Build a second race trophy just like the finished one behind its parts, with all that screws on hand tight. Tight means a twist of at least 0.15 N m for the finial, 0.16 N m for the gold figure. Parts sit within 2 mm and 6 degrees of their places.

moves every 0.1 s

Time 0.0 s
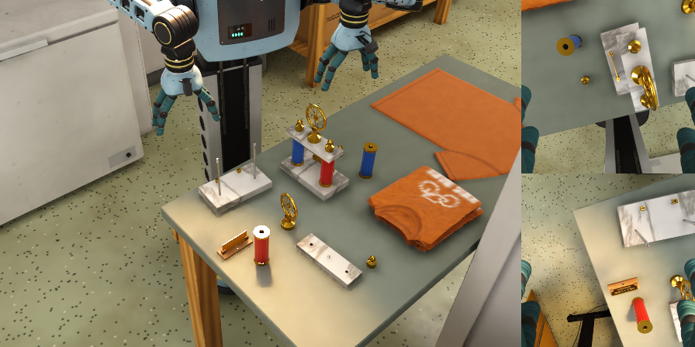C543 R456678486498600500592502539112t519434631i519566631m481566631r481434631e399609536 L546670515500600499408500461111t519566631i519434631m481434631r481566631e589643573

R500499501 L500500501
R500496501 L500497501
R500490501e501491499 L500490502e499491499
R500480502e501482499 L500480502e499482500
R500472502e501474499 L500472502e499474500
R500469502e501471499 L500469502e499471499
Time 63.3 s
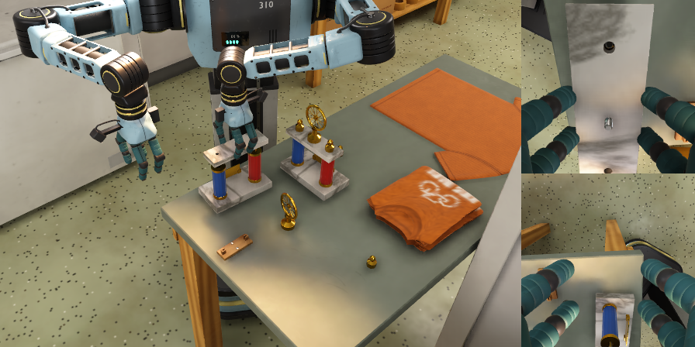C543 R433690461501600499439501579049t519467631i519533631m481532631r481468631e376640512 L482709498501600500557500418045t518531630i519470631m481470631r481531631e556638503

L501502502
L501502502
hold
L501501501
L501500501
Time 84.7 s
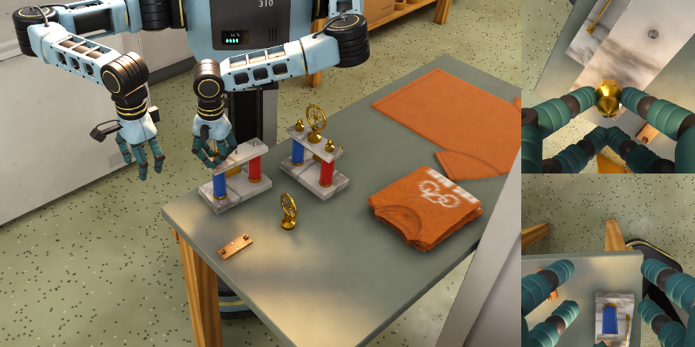C543 R433690462501600499439501579049t519467631i519533631m481532631r481468631e376639512 L470710487500600501595500467014t518516630i519485630m481494630r481504631e543639503

hold
L501500501
L501501501
hold
L501501501
L501501501
L501501501
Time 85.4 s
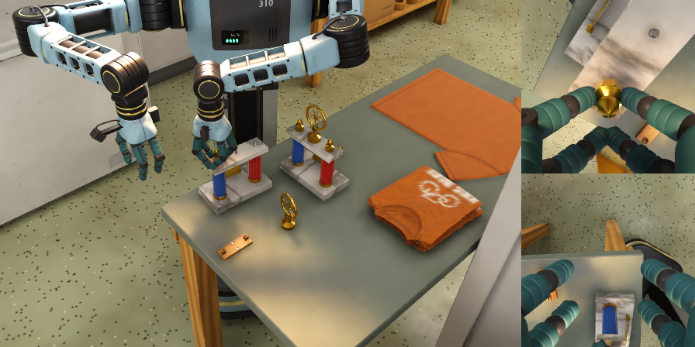C543 R433690461501600499439501579049t519467631i519533631m481532631r481468631e376639512 L470711486500600501595500467014t518516630i519485630m481494630r481504631e543640503

L501501501
hold
hold
hold
L501500501
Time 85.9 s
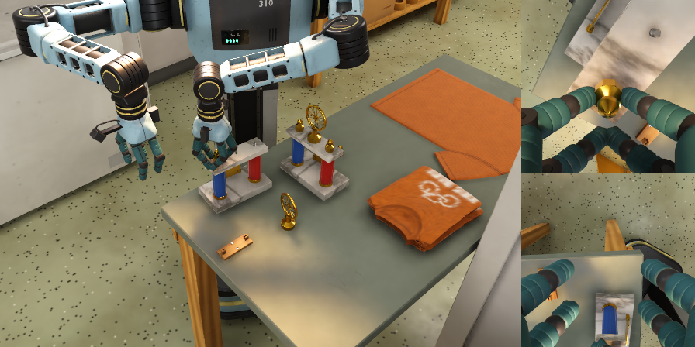C543 R433690462501600499439501579049t519467631i519533631m481532631r481468631e376639512 L470711486500600501595500467014t518516630i519485630m481494630r481504631e543640502

L501501501
hold
L501501501
hold
hold
L501500501500504500500
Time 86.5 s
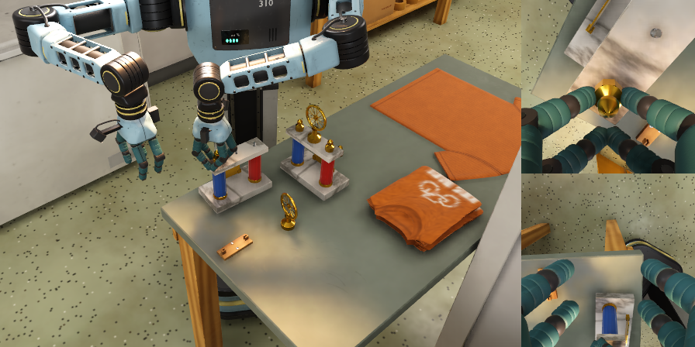C543 R433690462501600499439501579049t519467631i519533631m481532631r481468631e377639512 L470712486500600501595500467014t518516630i519485630m481494630r481504631e543640502

L500500501500509500500
L499500502500515500500
L498500502500520500500
L498500503500523500500
L498500503500525500500
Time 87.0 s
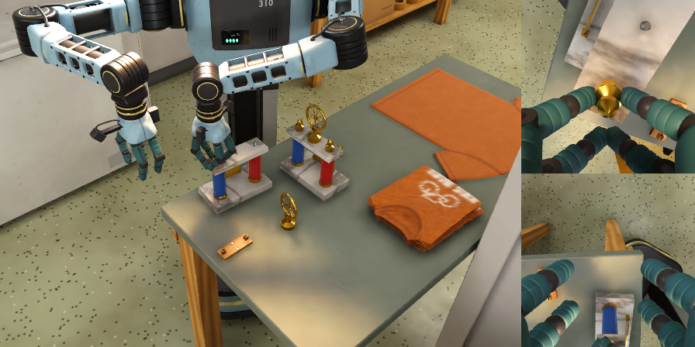C543 R433690462501600499439501579049t519467631i519533631m481532631r481468631e377639512 L469712487500600501586500449014t518515630i519485630m481494630r481504631e542641503

L498500503500525500500
L498499503499525500500
L498499504499525500500t500483493i500529484
L499500504499525500500
L499500504500525500500
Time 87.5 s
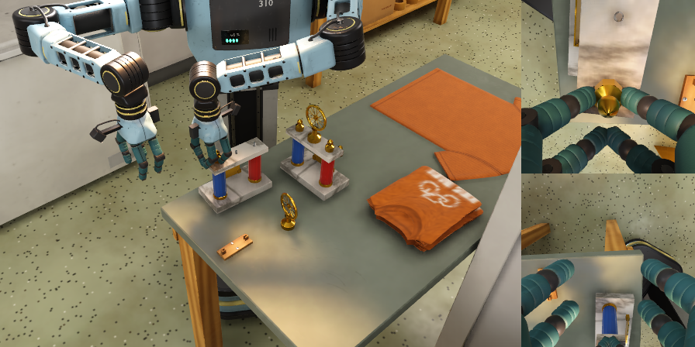C543 R433690462501600499439501579049t519467631i519533631m481532631r481468631e377639512 L467712488501600500564500423014t518515630i519485630m481494630r481504631e541641503

L499500504500524500500
L499500504500524500500
L500499504500525500500
L500499504500525500500
L500499504500525500500
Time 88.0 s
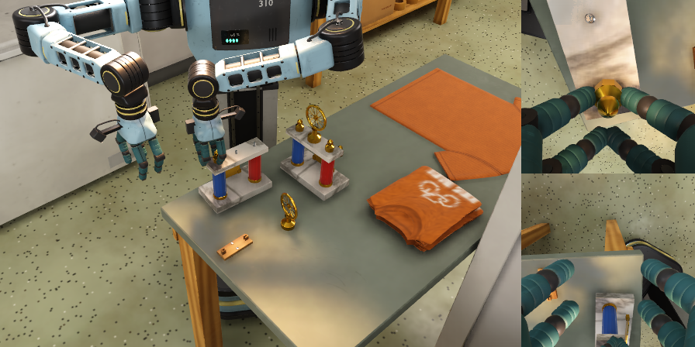C543 R433690462501600499439501579049t519467631i519533631m481532631r481468631e377639512 L466712489501600501534500406014t518515630i519484630m481494630r481504631e540642503

L500500504500525500500
L501500504500525500500
L501500504500525500500
L502500504500525500500
L502500504499525500500
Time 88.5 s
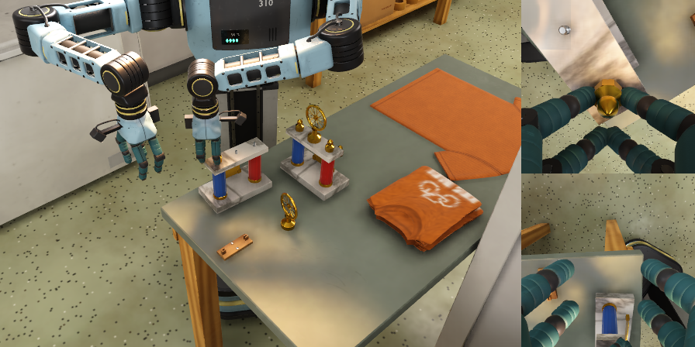C543 R433690462501600499439501579049t519467631i519533631m481532631r481468631e377639512 L466712490501600501500501400014t518515630i519484630m481494630r481504631e540642503

L502500504499525500500
L502500504500524500500
L502499504500524500500
L502499505500525500500
L502499505500525500500
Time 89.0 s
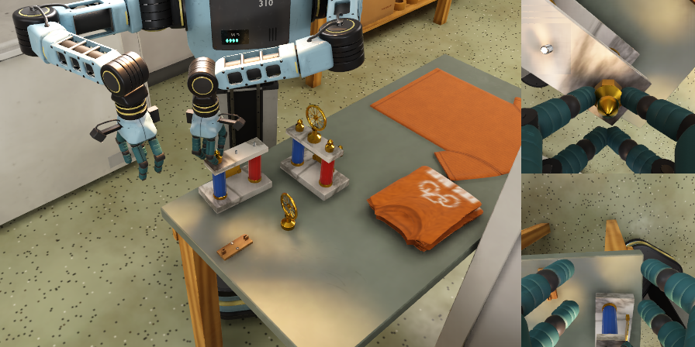C543 R433690462501600499439501579049t519467631i519533631m481532631r481468631e377639512 L466712492501600500466500406014t518515630i519484630m481494630r481504631e541642503

L503499504500525500500
L503499504500524500500
L503499504500521500500
L503499503500517500500
L502499502500511500500
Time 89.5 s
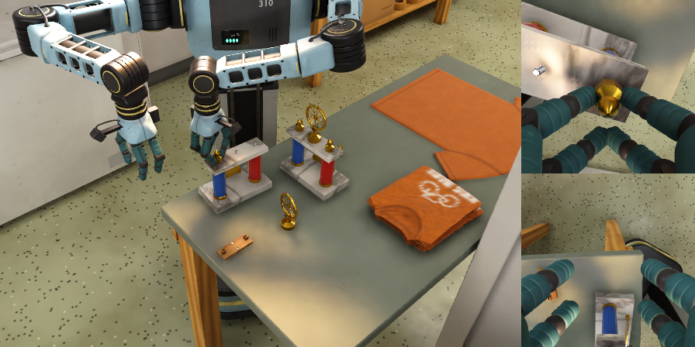C543 R433690462501600499439501579049t519467631i519533631m481532631r481468631e377639512 L466712493501600500439500421014t518515630i519485630m481494630r481504631e542642502

hold
hold
hold
hold
L502499502500505501500
L503499502500510501500
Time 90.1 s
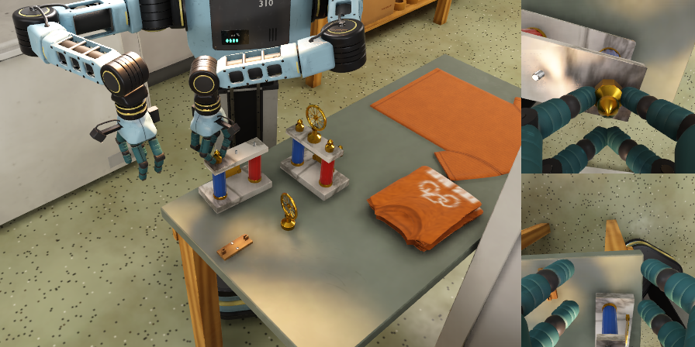C543 R433690462501600499439501579049t519467631i519533631m481532631r481468631e377639512 L466712494501600500434500425014t518515630i519485630m481494630r481504631e542642502

L503499503500516500500
L504499503499520500500
L504499503499523500500
L504499503500525500500
L505499503500525500500
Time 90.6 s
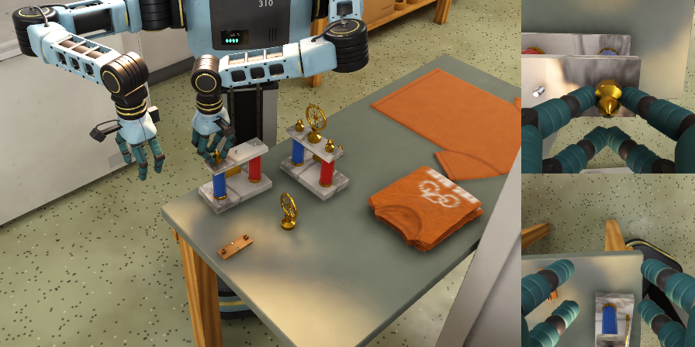C543 R433690462501600499439501579049t519467631i519533631m481532631r481468631e377639512 L467712495500600499417500445014t518515630i519485630m481494630r481504631e543642502

L505499503500525500500
L505499502500525500500
L505500502500525500500
L505500502500526500500
L505500501500526500500
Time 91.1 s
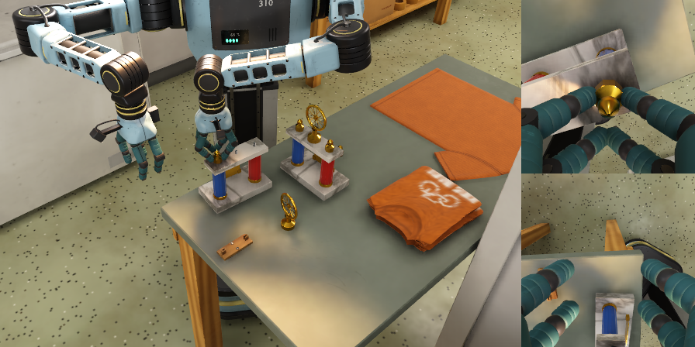C543 R433690462501600499439501579049t519467631i519533631m481532631r481468631e377639512 L469712495500600499403500477014t518516630i519485630m481494630r481504631e545642502

L505499501500525500500
L506499500500525500500
L506499500500525500500
L506499500500525500500
L505499500500525500500
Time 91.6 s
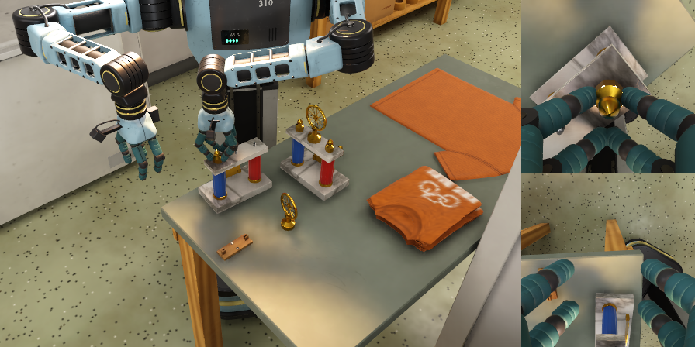C543 R432690462501600499439501579049t519467631i519533631m481532631r481468631e377639512 L470712496500600500401500513014t518516630i519485630m481494630r481504631e546642502

L505499500500525500500
L505499499500525500500
L505499499500525500500
L505499499499525500500
L504499499499525500500
